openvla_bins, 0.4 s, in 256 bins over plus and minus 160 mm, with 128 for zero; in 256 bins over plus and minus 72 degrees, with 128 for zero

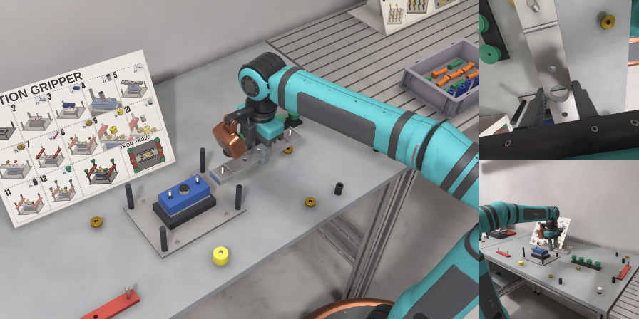R 42 -16 1279, -3 70 72, 63 57 -53, 40. Base. Camera 1031, 4 -70 -72

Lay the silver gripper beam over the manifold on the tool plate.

64 146 105 128 128 129 69 128 128 128
